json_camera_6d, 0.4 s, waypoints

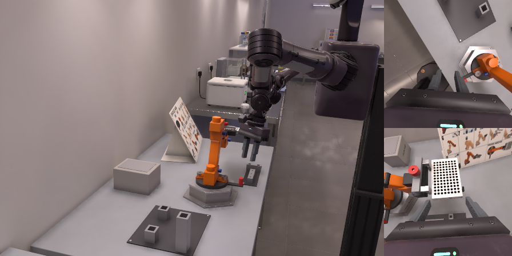R 256 -3 1769, -60 72 34, 27 -22 94, 87. L 213 106 1339, -17 97 18, -63 -25 74, 32. Base. Camera 1525, 4 -96 -29
{"right": {"position": [0.256, -0.003, 1.769], "rotation": [-0.753, -0.655, 0.061, 0.268, -0.220, 0.938], "gripper": 0.087}, "left": {"position": [0.213, 0.106, 1.339], "rotation": [-0.759, -0.017, -0.651, -0.627, -0.247, 0.738], "gripper": 0.032}, "base": [0.000, 0.000, 0.000]}

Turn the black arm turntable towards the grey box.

{"right": {"position": [0.264, -0.010, 1.766], "rotation": [-0.753, -0.655, 0.062, 0.268, -0.220, 0.938], "gripper": 0.087}, "left": {"position": [0.213, 0.106, 1.340], "rotation": [-0.759, -0.016, -0.651, -0.627, -0.248, 0.738], "gripper": 0.032}, "base": [0.000, 0.000, 0.000]}
